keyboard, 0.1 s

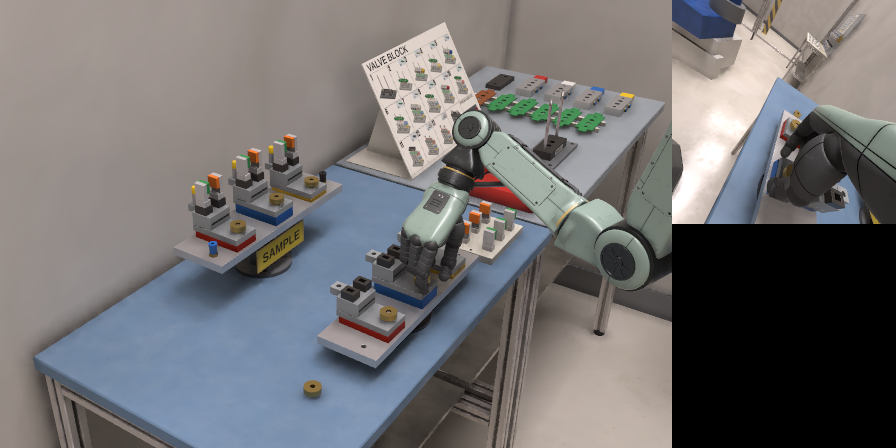R 173 798 1197, 0 100 0, -68 0 -73, 22, tips 20 28 149, 20 84 150, 8 52 89, -13 49 79. Base. Camera 1763, 0 50 87, 100 0 0

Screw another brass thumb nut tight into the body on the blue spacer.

> a10 w4 x1 thumb -2 -1 0
